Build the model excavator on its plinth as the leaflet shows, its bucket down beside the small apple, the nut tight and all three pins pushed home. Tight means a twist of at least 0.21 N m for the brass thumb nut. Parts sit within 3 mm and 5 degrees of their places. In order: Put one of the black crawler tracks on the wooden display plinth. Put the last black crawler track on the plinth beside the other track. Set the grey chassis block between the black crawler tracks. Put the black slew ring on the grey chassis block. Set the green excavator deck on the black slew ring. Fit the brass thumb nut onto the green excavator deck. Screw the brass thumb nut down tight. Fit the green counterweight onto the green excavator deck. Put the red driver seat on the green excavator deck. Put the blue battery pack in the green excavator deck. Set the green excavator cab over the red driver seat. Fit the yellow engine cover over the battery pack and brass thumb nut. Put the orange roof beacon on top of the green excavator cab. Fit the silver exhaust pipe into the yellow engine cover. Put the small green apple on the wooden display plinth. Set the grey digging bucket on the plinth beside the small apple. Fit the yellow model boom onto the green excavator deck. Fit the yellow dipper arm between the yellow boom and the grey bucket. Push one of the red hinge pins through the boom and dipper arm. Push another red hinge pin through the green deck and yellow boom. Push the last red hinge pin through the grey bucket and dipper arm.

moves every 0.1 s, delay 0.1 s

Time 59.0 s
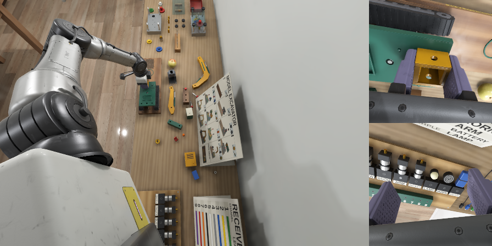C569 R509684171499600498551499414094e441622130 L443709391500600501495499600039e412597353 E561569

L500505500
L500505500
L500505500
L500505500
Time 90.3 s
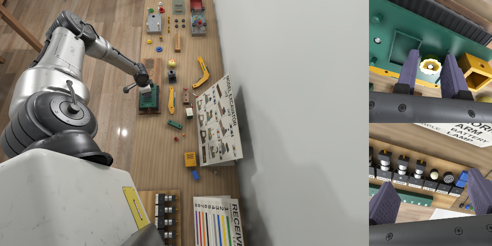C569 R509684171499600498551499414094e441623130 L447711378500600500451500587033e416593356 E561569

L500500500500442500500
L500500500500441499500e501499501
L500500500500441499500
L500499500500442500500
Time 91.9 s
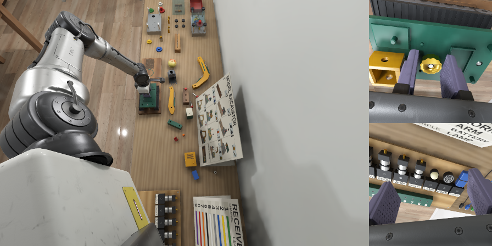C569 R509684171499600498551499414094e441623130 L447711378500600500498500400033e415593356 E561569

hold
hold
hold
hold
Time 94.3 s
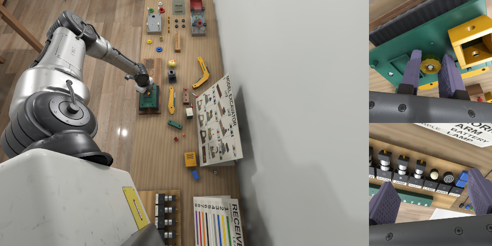C569 R509685171499600498551499414094e441623130 L447712378500600500572500570027e416593356 E561569

L500500500500559500500
L500500500500558500500
L500500500500558500500e503498502
L500500500500559500500
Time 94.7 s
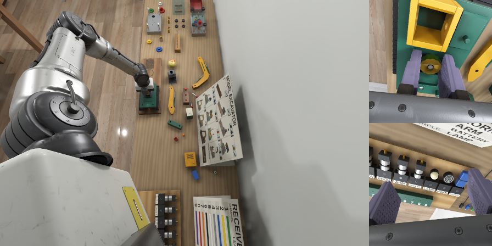C569 R509684171499600498551499414094e441623130 L447712378500600500597500478027e417593357 E561569

L500500500500559500500
L500500500500558500500
L500500500500543500500e503498502
L500500500500520500500
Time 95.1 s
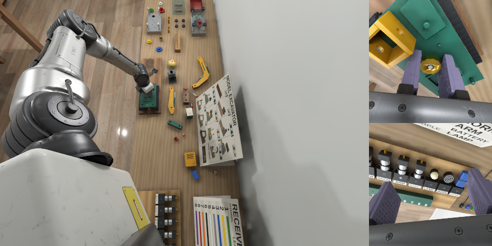C569 R509684171499600498551499414094e441623130 L447712378500600500552500415027e418592357 E561569

hold
hold
L500500500500500500510
L500500500500500500506
hold
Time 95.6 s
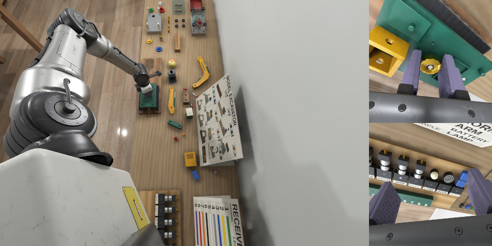C569 R509684171499600498551499414094e441622130 L447711378500600500548500412027e418592357 E561569

hold
L500500500500494500500
L500500500500473500500
L500500500500453500500
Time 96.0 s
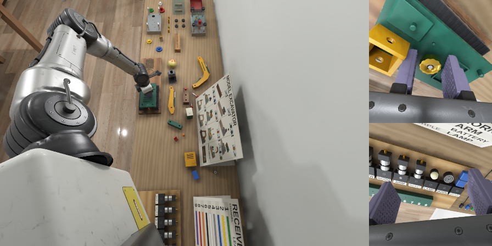C569 R509684171499600498551499414094e441622130 L447711378500600500563500422037e418592357 E561569

L500500500500444500500
L499500500500442500500
L499500500500442500500
L500500500500443500500
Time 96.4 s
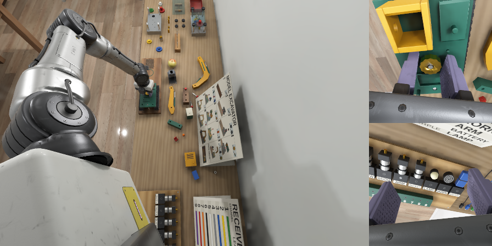C569 R509684171499600498551499414094e441622130 L447711378500600500600500497033e417592357 E561569

L500500500500443500500e502499501
L500500500500442500500
L501500500500442500500
L500500499500442500500
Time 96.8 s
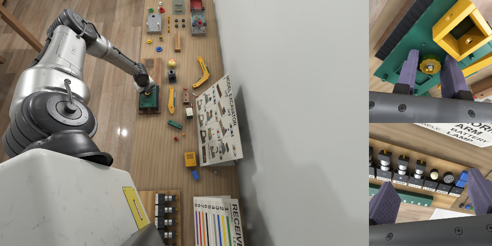C569 R509684171499600498551499414094e441622130 L447711378500600500567500574033e417592357 E561569

L500500500500442500500
L500500500500443500500
L500500500500443500500
L500500500500442500500
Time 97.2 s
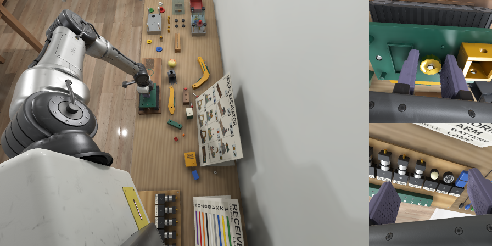C569 R509684171499600498551499414094e441622130 L447711378500600500476500597033e416592356 E561569

L500500500500442500500e502499501
L500500500500442500500
L501499501500442500500
L499500500500442500500
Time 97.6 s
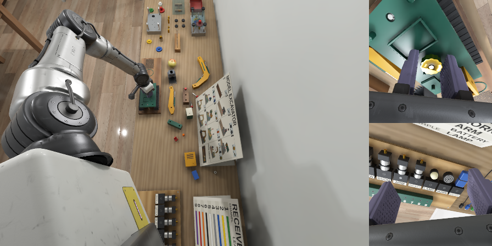C569 R509684171499600498551499414094e441622130 L447711378500600500410500543033e416592357 E561569

L500500500500443499500
L500500500500443499500
L500500500500442500500
L500500500500442500500e502499501
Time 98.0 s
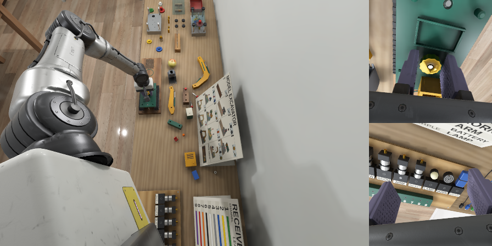C569 R509684171499600498551499414094e441622130 L447711378500600500405500469033e416593356 E561569

L500500499500442500500
L501500500500448500500
L499500500500469500500
hold
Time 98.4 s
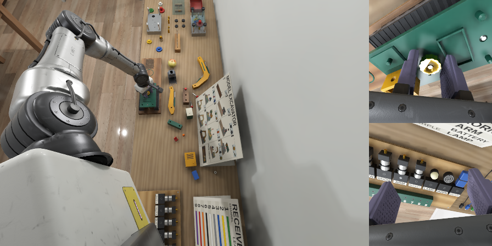C569 R509684171499600498551499414094e441622130 L447711378500600500448500415033e416593356 E561569

hold
L500500500500500500484
hold
hold
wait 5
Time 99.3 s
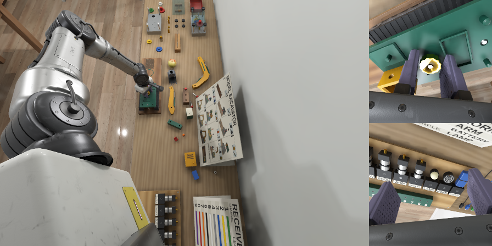C569 R509684171499600498551499414094e441622130 L447711378500600500449501414028e416593356 E561569

L500500500500501500500
L500500500500516500500
L500500500500539500500
L500500500500554500500
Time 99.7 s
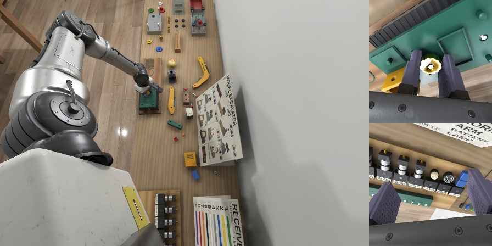C569 R509684171499600498551499414094e441622130 L447711378500600500427501432027e416593356 E561569

L500500500500558500500
L500500500500548500500
L500500499500533500500
L500500499500523500500e502499501
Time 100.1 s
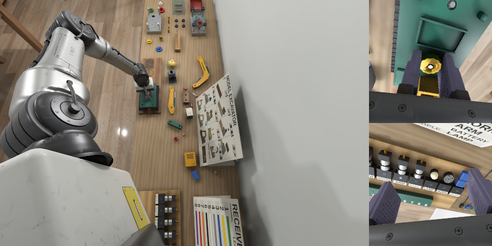C569 R509684171499600498551499414094e441622130 L447711378501600500400501495027e416593356 E561569

L500500499500520500500
L500500499500519500500
L500500499500519500500
L500500499500529500500
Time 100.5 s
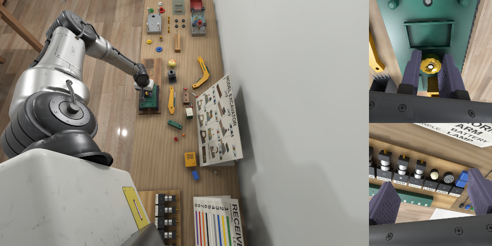C569 R509684171499600498551499414094e441623130 L447712378501600500403501525027e416593356 E561569

L500500499500545500500
L500500499500546500500
L500500499500533501500
L500500500500523501500
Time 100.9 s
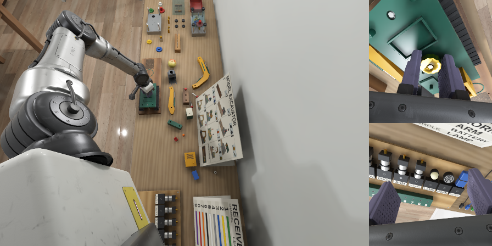C569 R509684171499600498551499414094e441623130 L447712378500600500433501574027e416593356 E561569

L499500500500519500500
L499500500500519500500
L499500500500520500500e503498502
L499500500500530500500
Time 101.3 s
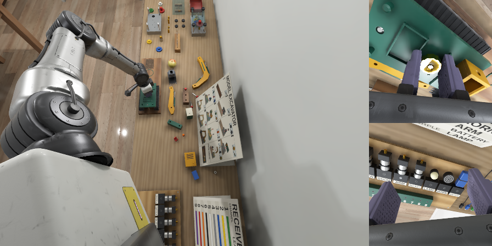C569 R509684171499600498551499414094e441623130 L447712378500600499458501591027e417593357 E561569

L499500500500545500500
L499500500500545500500
L499500500500532500500
L499500500500522500500
